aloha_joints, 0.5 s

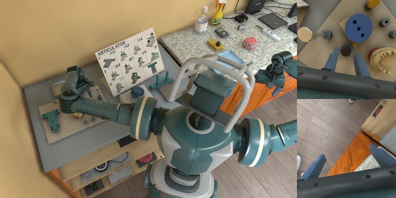R joints -22 129 33 114 -56 80 -141, 384 -290 288, 0 0 -100, 0 100 0, 110. L joints 64 95 -86 73 -72 78 -134, 280 629 55, -7 -20 -98, -95 30 0, 38. Torso joints 462. Base. Camera -407 80 1119, 58 15 -80, 25 -97 1
[1.117, 1.660, -1.509, 1.273, -1.250, 1.357, -2.341, 0.34, -0.393, 2.243, 0.568, 1.987, -0.975, 1.398, -2.457, 1.00, 0.462, 0.000, 0.000, 0.000]

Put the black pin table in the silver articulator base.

[1.086, 1.635, -1.541, 1.260, -1.228, 1.297, -2.350, 0.34, -0.393, 2.243, 0.568, 1.987, -0.975, 1.398, -2.456, 1.00, 0.462, 0.000, 0.000, 0.000]
